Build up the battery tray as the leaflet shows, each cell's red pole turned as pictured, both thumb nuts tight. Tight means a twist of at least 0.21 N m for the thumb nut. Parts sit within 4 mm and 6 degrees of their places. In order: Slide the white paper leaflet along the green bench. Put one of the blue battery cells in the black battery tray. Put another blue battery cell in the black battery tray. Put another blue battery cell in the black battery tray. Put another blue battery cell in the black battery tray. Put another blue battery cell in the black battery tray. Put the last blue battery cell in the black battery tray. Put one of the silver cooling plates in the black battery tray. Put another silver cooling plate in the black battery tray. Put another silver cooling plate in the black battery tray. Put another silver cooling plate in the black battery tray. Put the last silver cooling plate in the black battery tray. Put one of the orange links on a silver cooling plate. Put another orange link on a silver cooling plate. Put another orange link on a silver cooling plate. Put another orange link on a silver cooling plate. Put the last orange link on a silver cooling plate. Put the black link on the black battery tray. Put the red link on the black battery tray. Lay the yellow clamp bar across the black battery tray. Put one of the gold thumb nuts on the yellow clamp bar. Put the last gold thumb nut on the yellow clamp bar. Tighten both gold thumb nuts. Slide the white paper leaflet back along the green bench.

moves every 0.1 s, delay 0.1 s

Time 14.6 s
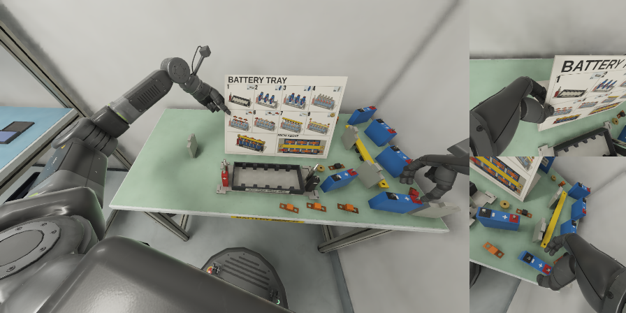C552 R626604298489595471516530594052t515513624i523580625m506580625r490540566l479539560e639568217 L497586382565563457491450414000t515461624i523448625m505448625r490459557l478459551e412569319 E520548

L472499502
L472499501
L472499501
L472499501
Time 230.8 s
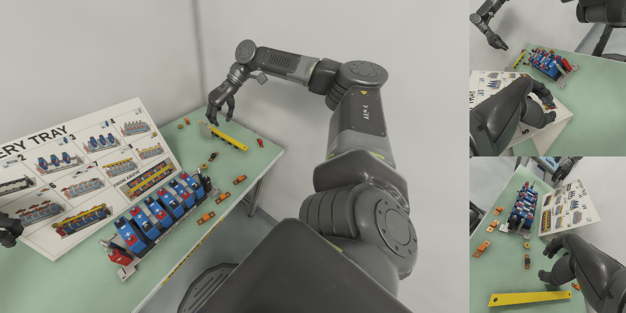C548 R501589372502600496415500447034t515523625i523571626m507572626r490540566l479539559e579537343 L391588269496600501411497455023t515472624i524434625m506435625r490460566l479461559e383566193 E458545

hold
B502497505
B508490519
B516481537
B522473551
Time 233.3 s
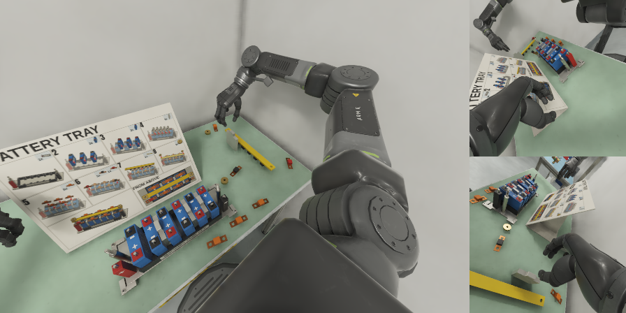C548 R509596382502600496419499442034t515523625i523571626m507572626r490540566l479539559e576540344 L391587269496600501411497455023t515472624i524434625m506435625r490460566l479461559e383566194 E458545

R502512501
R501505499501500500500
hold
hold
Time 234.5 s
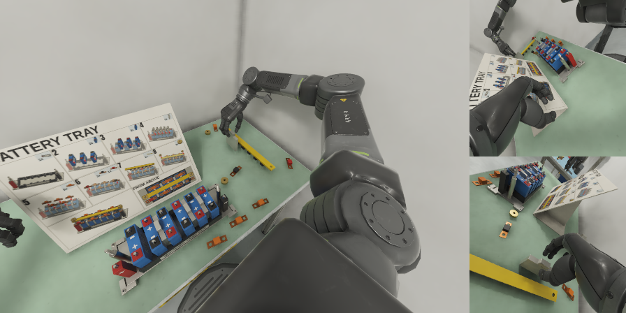C548 R511612384502600496419499441028t515526625i523568626m507569626r490540566l479539559e575545345 L391588269496600501411497455023t515472624i524434625m506435625r490460566l479461559e383566194 E458545

Rt500505500i500494500m500494500
Rt500505500i500494500m500494500
Rt500505500i500494500m500494500
Rt500505500i500494500m500494500
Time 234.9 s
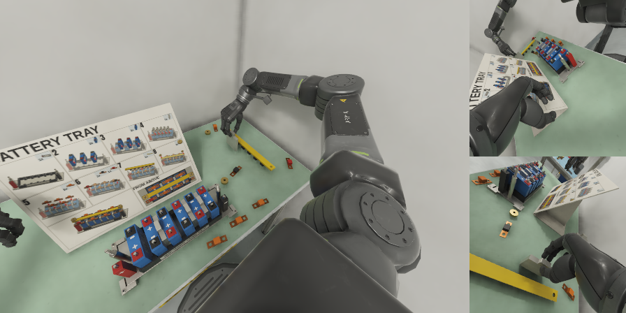C548 R511613384502600496419499441014t515532625i523561626m507561626r490540566l479539559e575545345 L391588269496600501411497455023t515472624i524434625m506435625r490460566l479461559e383566194 E458545

Rt500501499i500493499m500493499
Rt500506498i500496498m499497498
Rt501515494i499494497m499495496r500500498l500500498
Rt503525491i498493496m499493495r500500497l501500497
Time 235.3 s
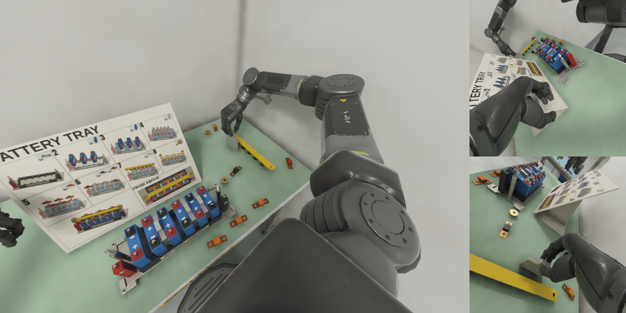C548 R511613384502600496419499441009t515532625i524556626m507556626r490540566l479539559e575545345 L391588269496600501411497455023t515472624i524434625m506435625r490460566l479461559e383566194 E458545

Rt503524491i498491496m499491495
Rt503522492i498490496r500500497l501501497
Ri498489496m499490495r500500497
Rl500500498
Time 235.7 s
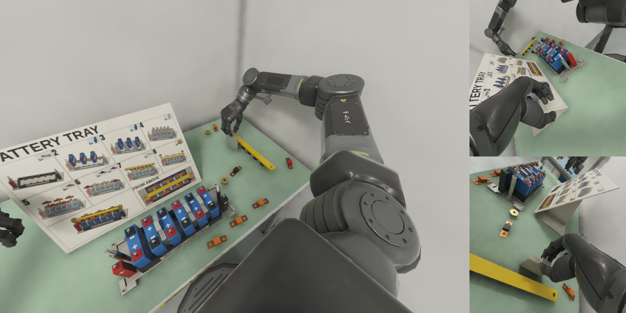C548 R511613384502600496419499441007t515535624i524557625m506557625r490540562l479540556e575545345 L391588269496600501411497455023t515472624i524434625m506435625r490460566l479461559e383566194 E458545

Ri497489496r500500497l500500498
hold
R500497499r500501497l500501498
hold
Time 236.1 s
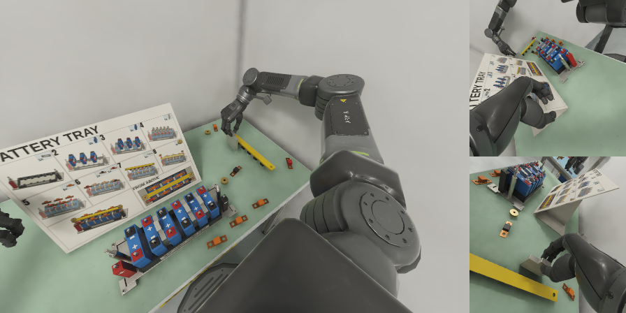C548 R511613384502600496419499441007t515535624i524557625m506557625r491540559l479540553e575545345 L391588269496600501411497455023t515472624i524434625m506435625r490460566l479461559e383566194 E458545

hold
Rr499501499l500501498
hold
R500497498
R500495498t502521492r500501499
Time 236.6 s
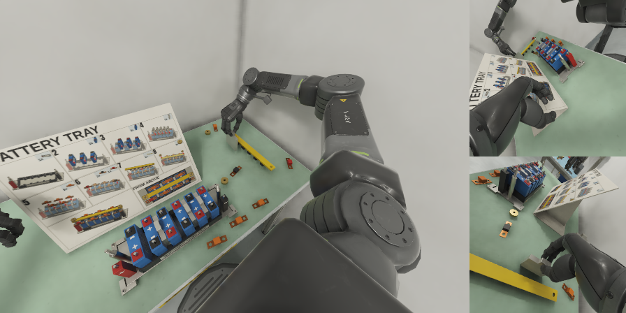C548 R511613384502600496419499441007t515535624i523557625m506557625r490542557l478542551e575545345 L391588269496600501411497455023t515472624i524434625m506435625r490460566l479461559e383566194 E458545

R500488497
R499478495
R494470487500499500500
R488468476
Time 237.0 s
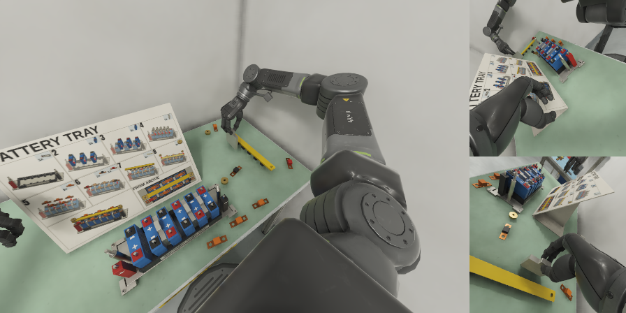C548 R511608383502600496419499441007t515535624i523557625m506557625r490542556l478542551e576544344 L391588269496600501411497455023t515472624i524434625m506435625r490460566l479461559e383566193 E458545

R481469466500498500500
R478473461e506488495
R475478458500498500500
R474481456500498500500
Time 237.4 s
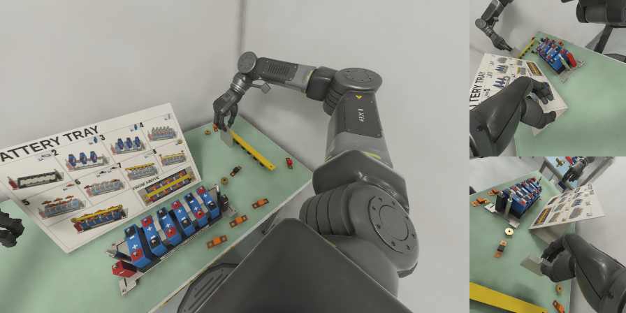C548 R504596372502600497420500439007t514535624i523557625m506557625r490542556l478542551e579540343 L391587269496600501411497455023t515472624i524434625m506435625r490460566l479461559e383566194 E458545

R474483455499498500500
R474484453499498500500
R475485452e493490501
R477486452500499501500e492489501
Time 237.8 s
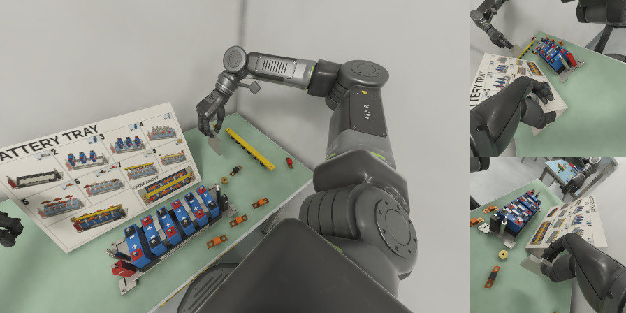C548 R493589353503600496422500437007t514535624i523557625m506557625r490542556l478542551e579537343 L391587268496600501411497455023t515472624i524434625m506435625r490460566l479461559e383566194 E458545

R478488451e491488501
R479489451499499501500e487489502
R481490451e486489502
R483490451e486486501
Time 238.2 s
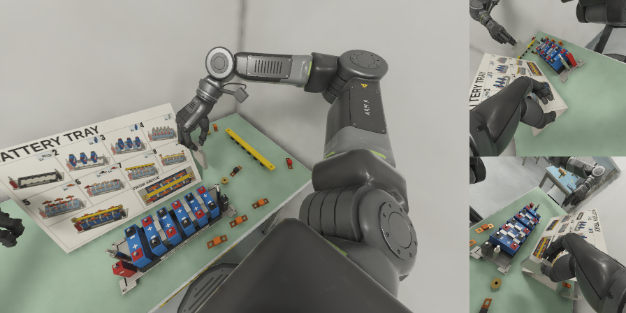C548 R483585333502600496423499436007t514535624i523557625m506557625r490542556l478542551e575532343 L391588269496600501411497455023t515472624i524434625m506435625r490460566l479461559e383566194 E458545

R485490449e484483500
R487492447500501501500e483484500
R488494446e480482499
R489496450499501500500e477479498
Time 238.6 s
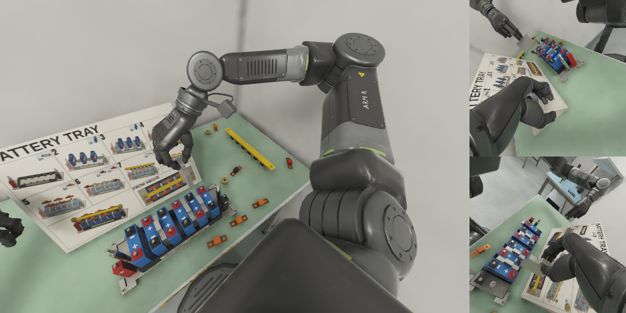C548 R476582312502600496423499436007t514535624i523557625m506557625r490542556l478542551e568525344 L391587269496600501411497455023t515472624i524434625m506435625r490460566l479461559e384566194 E458545

R491501457499502500500
R492507465
R495512476
R498516488
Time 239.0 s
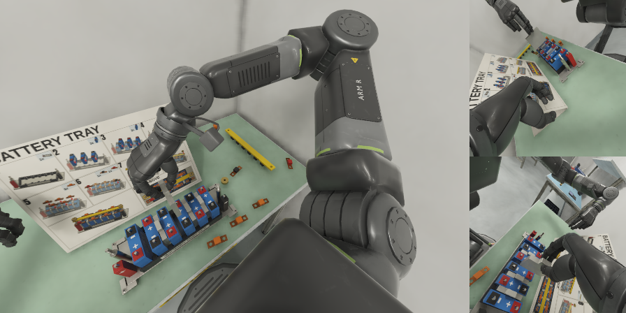C548 R472583294502600496422499438007t514535624i523557625m506557625r490542556l478542551e558518343 L391588269496600501411497455023t515472624i524434625m506435625r490460566l479461559e384566194 E458545

R501515497
R502508500
R501502500
hold
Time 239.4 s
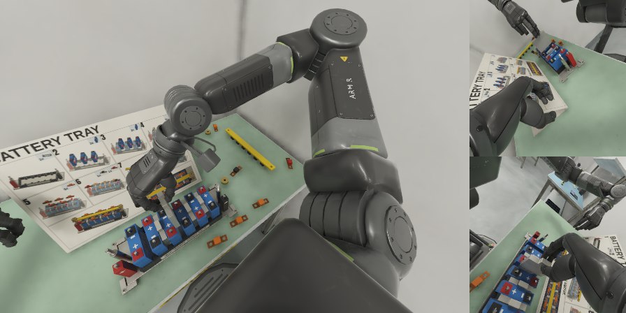C548 R471589291502600496422499438007t514535624i523557625m506557625r490542556l478542551e555518343 L391588269496600501411497455023t515472624i524434625m506435625r490460566l479461559e384566194 E458545

hold
hold
hold
R502499500
hold
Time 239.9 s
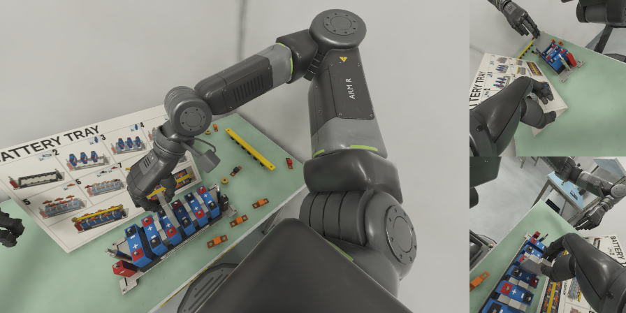C548 R471589291502600496422499438007t514535624i523557625m506557625r490542556l478542551e555518343 L391588269496600501411497455023t515472624i524434625m506435625r490460566l479461559e384566194 E458545

R502500500i498488495m500491496r500501500
hold
hold
R501498500
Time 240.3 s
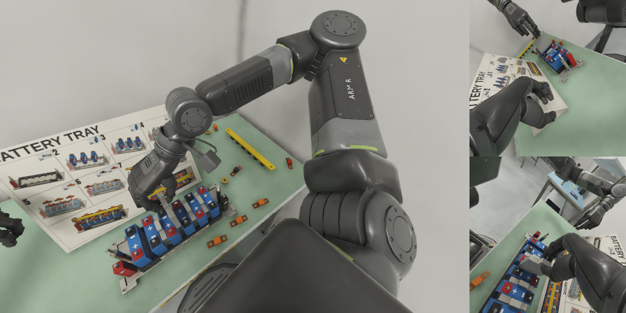C548 R471590291502600495422499438007t514535624i524557625m506557625r490543556l478542551e555519344 L391588269496600501411497455023t515472624i524434625m506435625r490460566l479461559e384566194 E458545

hold
R502500500e500499499
R502502499499500499500e500499500
R502502499e499500500
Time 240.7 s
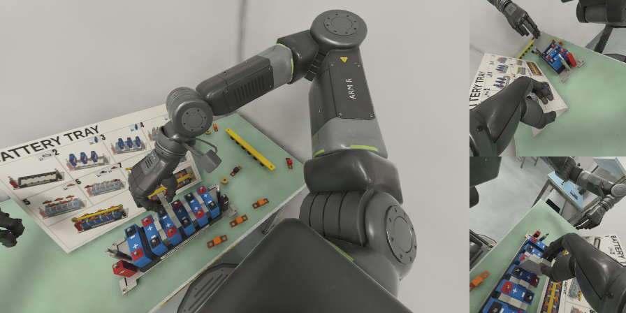C548 R471590291502600495422499438007t514535624i524557625m506558625r490543556l478542551e555518343 L391588269496600501411497455023t515472624i524434625m506435625r490460566l479461559e384566194 E458545

R501501500
R501501500
R501502499
R501503499
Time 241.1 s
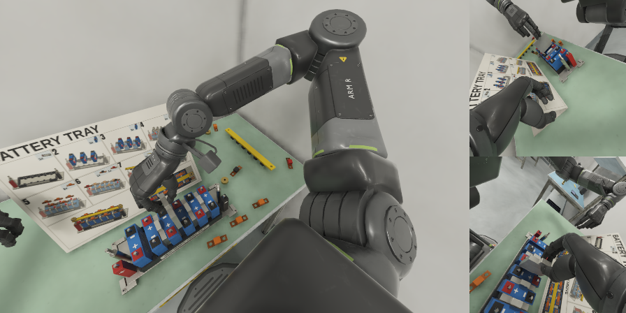C548 R472591291503600495422499438007t514535624i524557625m506558625r490543556l478542551e555518343 L391587269496600501411497455023t515472624i524434625m506435625r490460566l479461559e384566194 E458545

R501503499
R501503500
R501503500
R501502499
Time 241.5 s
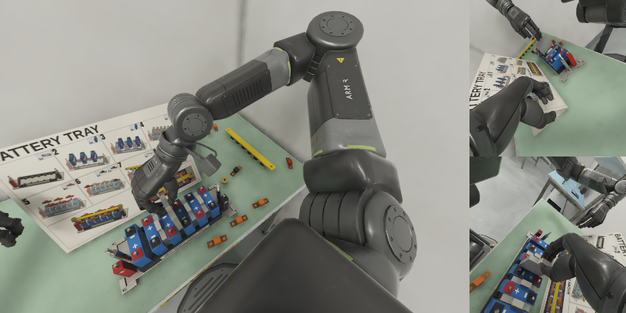C548 R472593291503600494422499438007t514535624i524557625m507558625r490543556l478542551e554519344 L391587269496600501411497455023t515472624i524434625m506435625r490460566l479461559e384566194 E458545

R502502499
hold
hold
R502497499
R503493498500501500500
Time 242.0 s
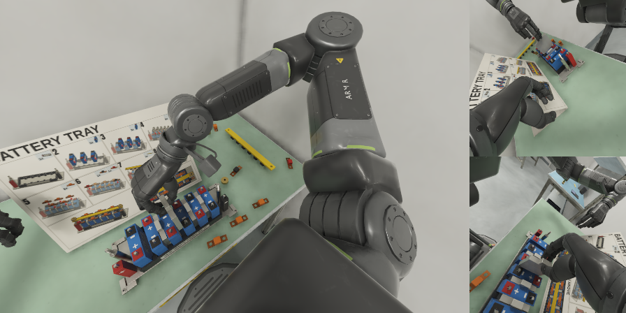C548 R471593291502600495422498438007t514535624i524556625m507558625r490543556l478542551e554519344 L391587269496600501411497455023t515472624i524434625m506435625r490460566l479461559e384566194 E458545

R502493498500502500500t504521492
R500495499500503500500
R500498499
R500500499
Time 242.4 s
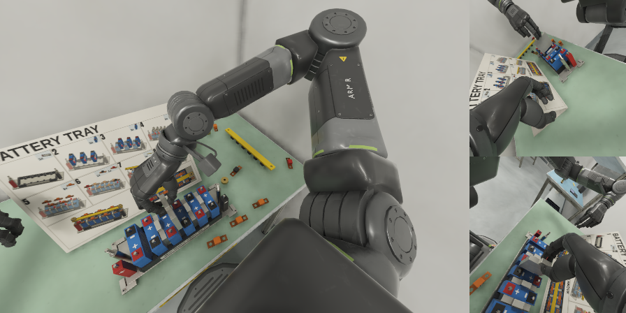C548 R472591290503600494420499440007t514535624i524556625m507558625r490543556l478542551e554518343 L391587269496600501411497455023t515472624i524434625m506435625r490460566l479461559e384566194 E458545

R501502499
R501503500
R501503500
R501503499
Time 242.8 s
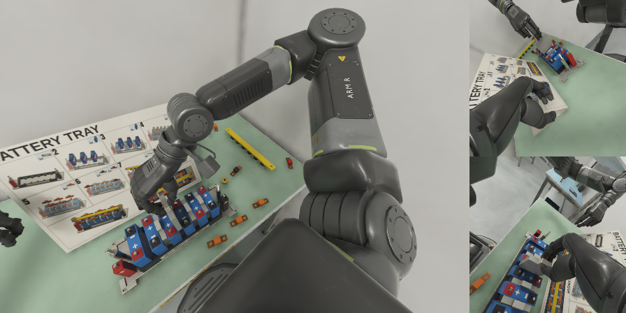C548 R471592290503600494420499440007t514535624i524556625m507558625r490543556l478542551e554518343 L391587269496600501411497455023t515472624i524434625m506435625r490460566l479461559e384566194 E458545

hold
R501500499
hold
hold
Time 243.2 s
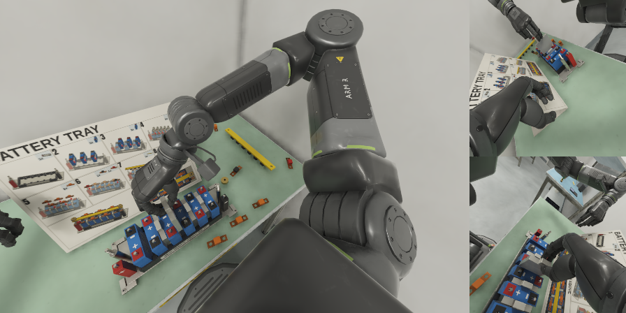C548 R471594290503600494420499440007t514535624i524556625m507558625r490543556l478542551e553518344 L391587269496600501411497455023t515472624i524434625m506435625r490460566l479461559e384566194 E458545

hold
R501505501498501500500e500502501
R500512503497502500500
R499516504496502498500
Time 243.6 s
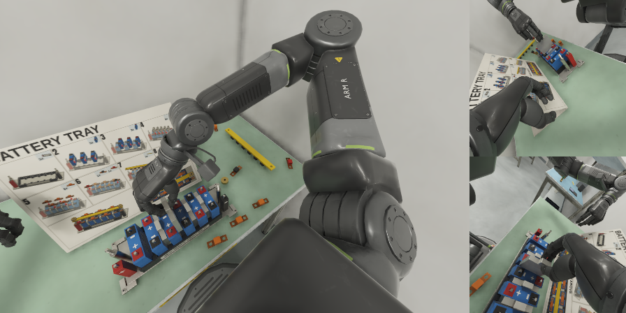C548 R471595290503600493419498441007t514535624i524556625m507558625r490543556l478542551e553519344 L391587269496600501411497455023t515472624i524434625m506435625r490460566l479461559e384566194 E458545

R499516504495501497500
R500514503496500498500
R501511501498500499500t505522492
R501507500
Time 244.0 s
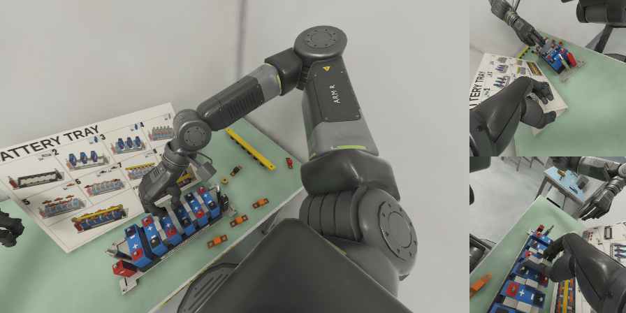C548 R471602291506599487418497442007t514535624i524556625m507558625r490543556l478542551e552524346 L391588269496600501411497455023t515472624i524434625m506435625r490460566l479461559e384566194 E458545

R500504500
R498501502
R497500503501500501500
R499499502502500501500
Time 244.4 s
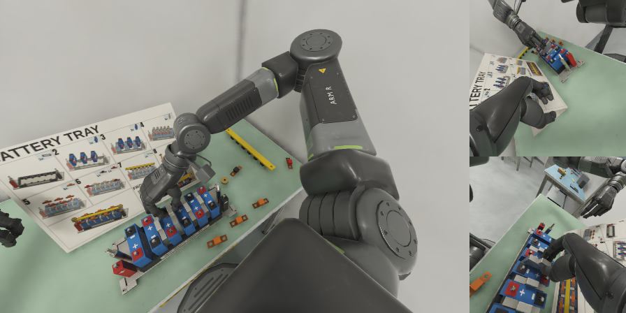C548 R470604292506599487418497442007t515535624i524557625m507558625r490543556l478542551e551526347 L391588269496600501411497455023t515472624i524434625m506435625r490460566l479461559e384566194 E458545

R501500501502500502500
R502501499503500502500
R503503497504500503500
R503503496504500503500e501497500
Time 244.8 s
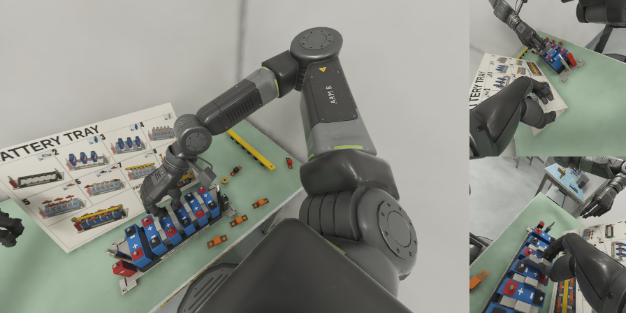C548 R470605293504599490418497442007t515535624i524557625m507558625r490543556l478542551e550525346 L391588269496600501411497455023t515472624i524434625m506435625r490460566l479461559e384566194 E458545

R503502496503500503500e502503501
hold
R502499499
hold
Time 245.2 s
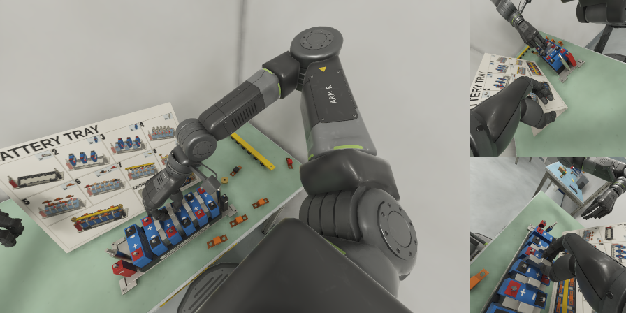C548 R470606292501600494419497442007t515535624i524557625m507558625r490543556l478542551e551525346 L391587269496600501411497455023t515472624i524434625m506435625r490460566l479461559e384566194 E458545

R501499499
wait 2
R503502498503500502500e498500499
R504506496505500503500e499501501
R504508495504499503500e498507502
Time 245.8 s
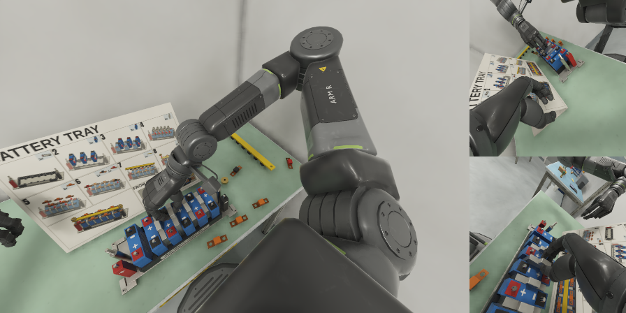C548 R471607292500600495419497442007t515535624i524557625m507558625r490543556l478542551e550525346 L391587269496600501411497455023t515472624i524434625m506435625r490460566l479461559e384566194 E458545

R502508497502499502500e497510502
R501505499501500501500e499507502
R501502499t502516495i498491497m499492497
Rt501506498i499497499m500497499
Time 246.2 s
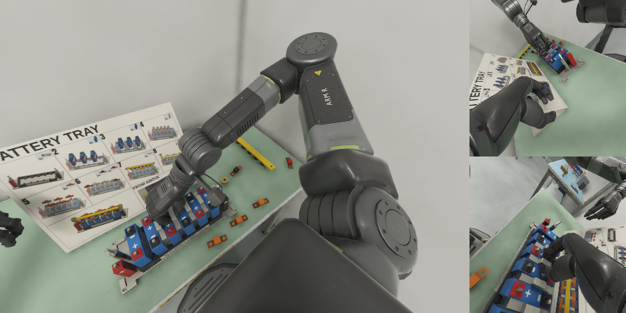C548 R471611291497600499419497441007t515535624i524557625m507558625r490543556l478542551e550528347 L391587269496600501411497455023t515472624i524434625m506435625r490460566l479461559e384566194 E458545

R501499500t500499500i500501500m500501500
R501498500i500501500
Rt501498500i500502500m500502500
R501496500t500498500i500502500m500502500
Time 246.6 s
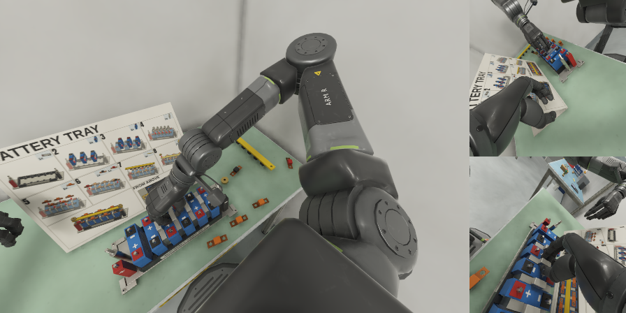C548 R471611291497600499419497441010t515533624i524558626m507559626r490543556l478542551e550528347 L391587269496600501411497455023t515472624i524434625m506435625r490460566l479461559e384566194 E458545

R501493499t500495500i500506500m500506500r500499501l500499501
R502484500t500495500m500505499r500500503
R504475505t500499500i500502500m500502499r500499504l500498505
R509474522499500499500t500495500i500505500m500505500r500499503l500499504
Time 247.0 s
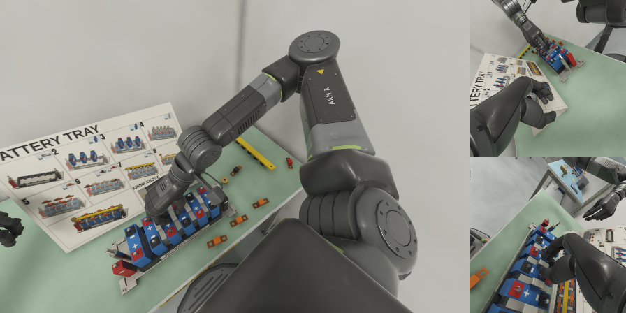C548 R471607291497600499419497442020t515529624i524563625m507564626r490542557l478541551e551526346 L391587269496600501411497455023t515472624i524434625m506435625r490460566l479461559e384566194 E458545

R516479539498500497500t500494500i500507500m500507500r500497504l501498504
R520487549496500497500r500498504l501499504
R521493551496500497500l501500504
R521496552497500496500r500500502e529516495
